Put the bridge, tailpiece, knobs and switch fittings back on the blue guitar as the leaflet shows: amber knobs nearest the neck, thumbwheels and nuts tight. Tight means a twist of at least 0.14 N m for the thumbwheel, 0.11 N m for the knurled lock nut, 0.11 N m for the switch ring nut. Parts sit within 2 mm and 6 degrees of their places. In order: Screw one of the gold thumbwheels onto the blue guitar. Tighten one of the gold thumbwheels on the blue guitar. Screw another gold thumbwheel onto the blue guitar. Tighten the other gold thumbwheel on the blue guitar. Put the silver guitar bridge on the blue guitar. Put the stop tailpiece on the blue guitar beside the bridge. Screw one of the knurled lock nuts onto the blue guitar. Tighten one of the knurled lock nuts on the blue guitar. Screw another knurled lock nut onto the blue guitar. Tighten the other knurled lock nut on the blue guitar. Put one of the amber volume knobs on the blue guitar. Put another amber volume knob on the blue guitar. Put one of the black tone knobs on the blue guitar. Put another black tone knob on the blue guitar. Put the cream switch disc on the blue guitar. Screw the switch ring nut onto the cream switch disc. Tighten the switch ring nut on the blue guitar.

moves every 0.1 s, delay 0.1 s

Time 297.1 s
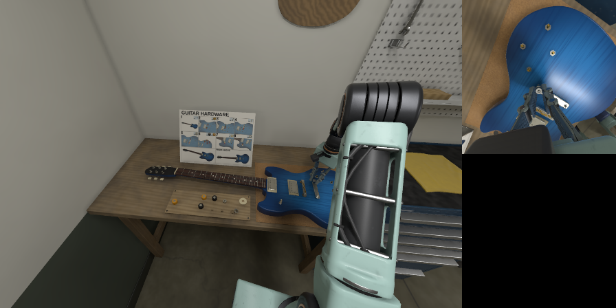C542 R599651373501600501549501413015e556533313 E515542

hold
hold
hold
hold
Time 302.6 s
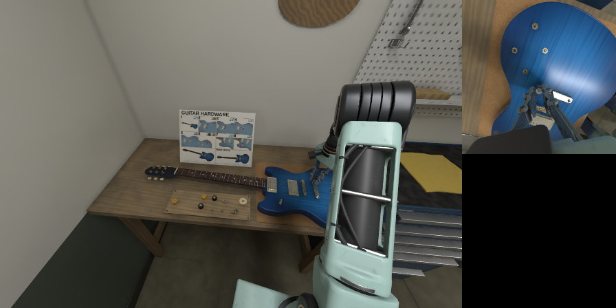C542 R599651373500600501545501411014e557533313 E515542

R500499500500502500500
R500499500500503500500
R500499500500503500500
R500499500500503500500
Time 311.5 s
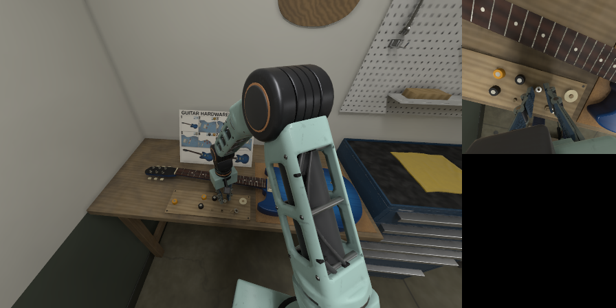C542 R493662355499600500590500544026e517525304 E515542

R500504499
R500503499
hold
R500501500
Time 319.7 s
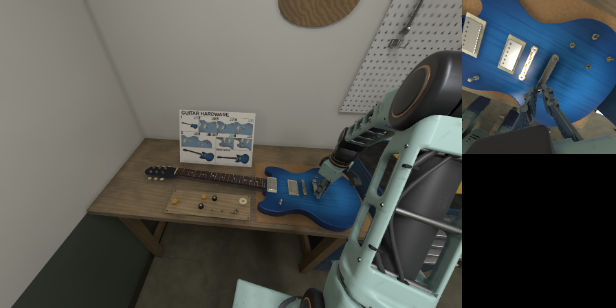C542 R596648353499600500586501552014e564520295 E515542

hold
R500501500
R500502500
hold
hold
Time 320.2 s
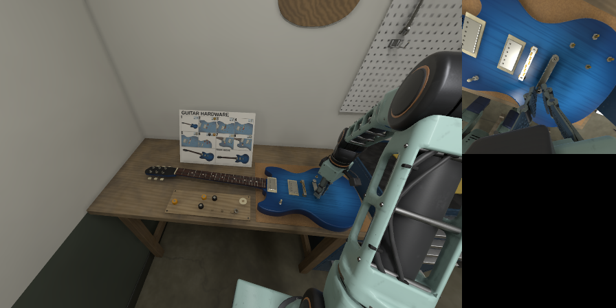C542 R596649353499600500586501552014e564520296 E515542

R500501500
hold
R500501500
R500501500
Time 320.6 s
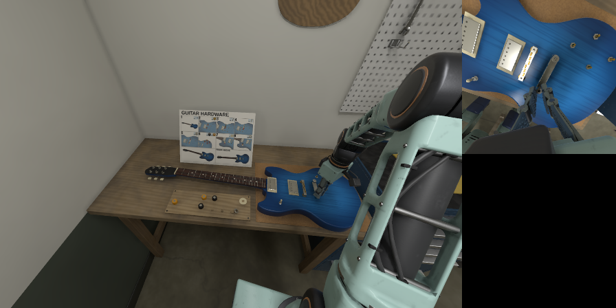C542 R596649353499600500586501552014e564520296 E515542

R500501500
hold
hold
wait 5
R500501500500508500500
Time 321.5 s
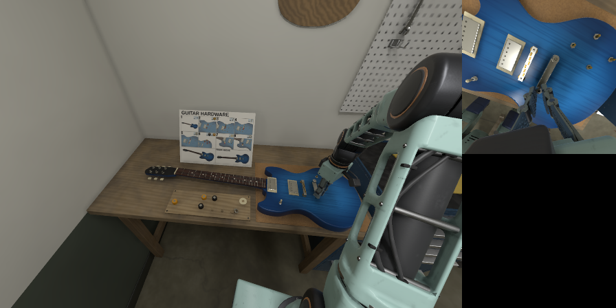C542 R596650353499600500586501552014e565521296 E515542

R500501500500518500500e491500505
R500501500500531499500
R500501499500543499500
R500501499500548500500
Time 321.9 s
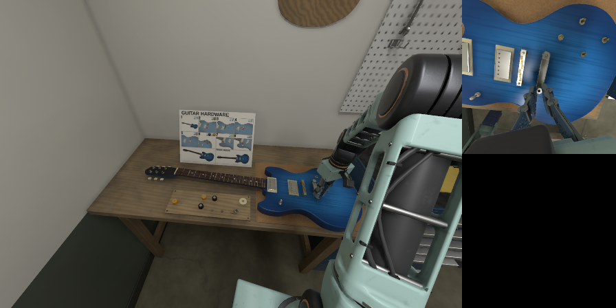C542 R596650353499600501599500510014e560521298 E515542

R499501499500550500500
R499501499499550500500
R499501499499549501500
R499501499500549501500
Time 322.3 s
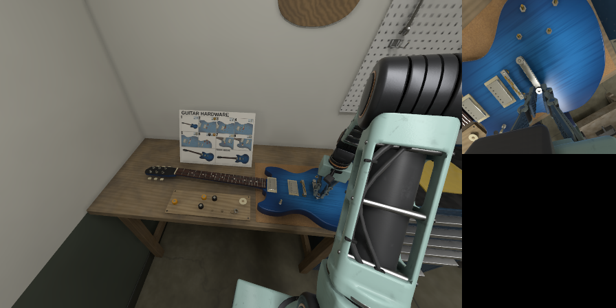C542 R596650353500600501580501440014e555522301 E515542

R499501499500550500500
R499501499499549500500
R499501500499549500500
R499501500499549500500
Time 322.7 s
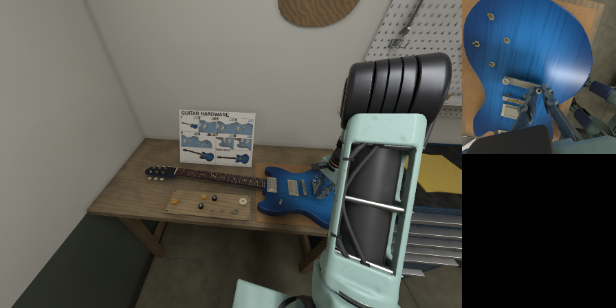C542 R596650353500600501518501402014e549523304 E515542

R499501499500549500500
R500501499500549500500
R500501499500550500500
R500501499499549500500
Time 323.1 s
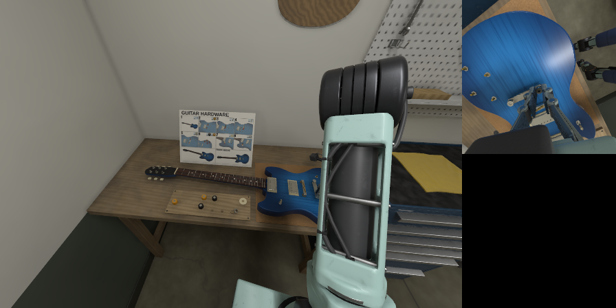C542 R596650353501600501446501416014e544525308 E515542

R500501499499550500500e482511511
R500501500499550500500
R500501500499549499500
R500501500500549499500
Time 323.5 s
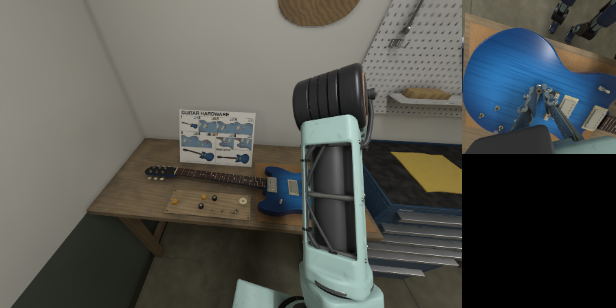C542 R596650353501600499403500475014e536529312 E515542

R500501500500548500500
R500501500500536500500
R500501500499524500500
R500501500500512500500
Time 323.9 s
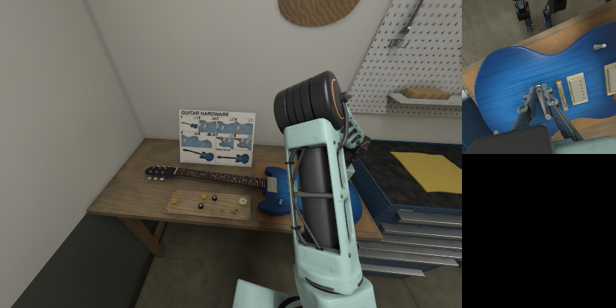C542 R596650353500600499405500530014e532533315 E515542

hold
hold
hold
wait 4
R500501500500500500514
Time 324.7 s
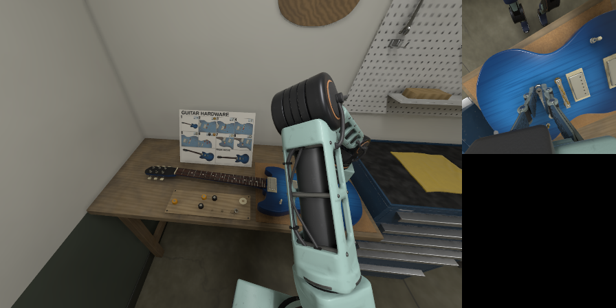C542 R596650353500600500405500533014e532533315 E515542

R500501500500500500507
hold
hold
R500500500500499500500
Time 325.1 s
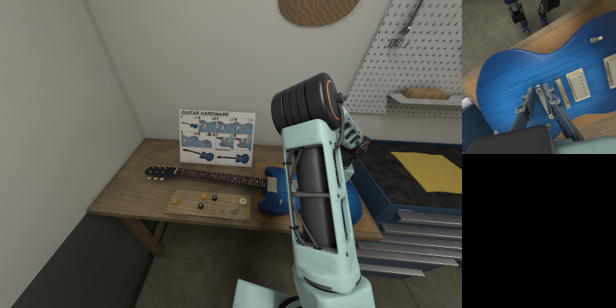C542 R596650353500600499406500533021e532533315 E515542

R500501500500493500500
R501501500500484500500
R501500500500469500500
R500499500500454500500
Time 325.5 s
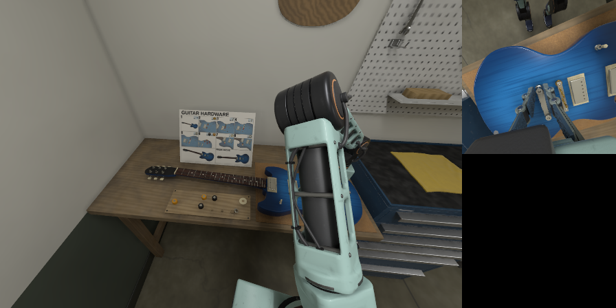C542 R596650353500600499400500507021e534531314 E515542

R500499500500448500500
R500500500500446500500
R500500501500447500500e513492493
R500500501500447500500
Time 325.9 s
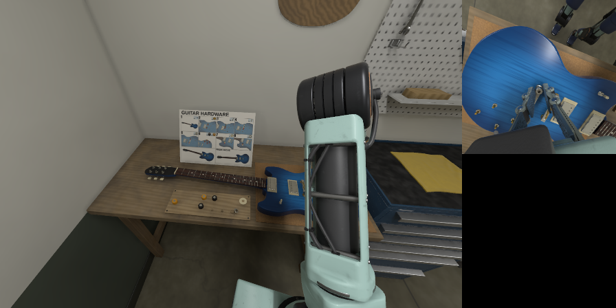C542 R596650353501600500425500434021e540527310 E515542

R500500501500446500500
R500500500500447500500
R500499500500446500500
R500499500500446500500
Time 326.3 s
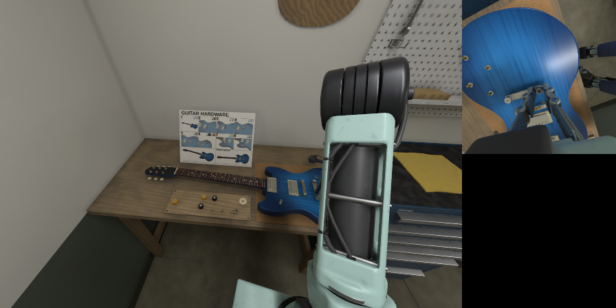C542 R596650353501600500496500400021e547524306 E515542

R500500500500446500500
R500500500500448501500
R500500500500447501500
R501500500500447500500
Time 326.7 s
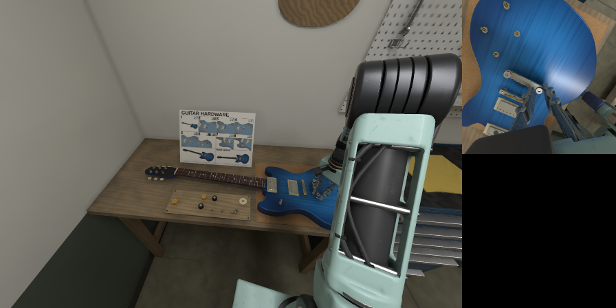C542 R596650353500600501569501428021e554522302 E515542

R500500500500446500500
R500501499500447500500
R501501500500447500500
R500500500500447500500e511499494
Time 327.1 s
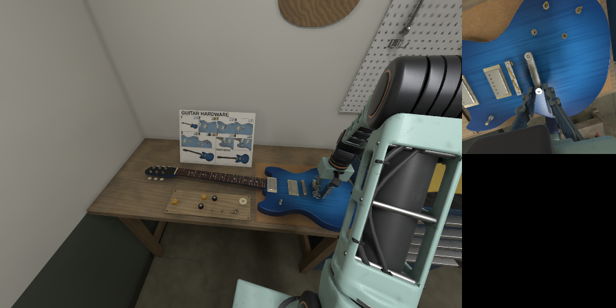C542 R596651353500600501600500500021e561521299 E515542

R500500500500446500500
R499500500500446500500
R500500500500446501500
R500500500500447501500
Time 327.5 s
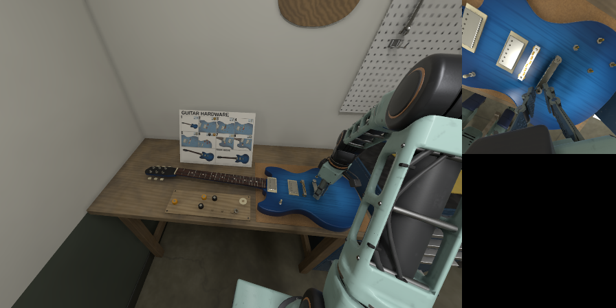C542 R596650353499600500568501573021e566521295 E515542

R500500500500447500500
R499500500500447500500
R499500500500447500500
R501500500500447500500
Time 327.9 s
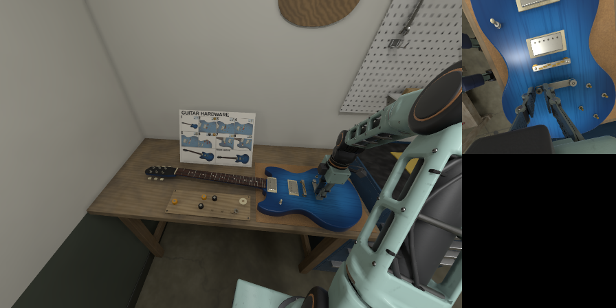C542 R596650353499600499495501600021e572521292 E515542

R500500500500447500500
R500500500500448500500
R500500500500460500500
R500500501500475501500
